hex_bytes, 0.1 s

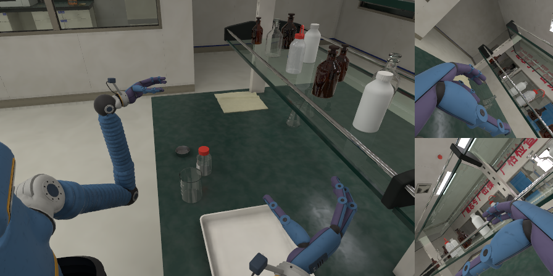R 189 402 394, -2 -16 99, 94 -34 -3, 116, tips 15 -27 139, 23 111 142, 6 111 142, -11 111 137. L -196 454 1058, 99 -12 0, 0 -3 -100, 102, tips 17 12 143, 23 -105 142, 6 -105 142, -13 -60 134. Camera 846, 0 56 83, 100 0 0

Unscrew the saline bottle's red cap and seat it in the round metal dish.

80080080080080080000080080080080080080080080080080080080080080080080080080026F8037EE80C80080080080080080080982F7DD
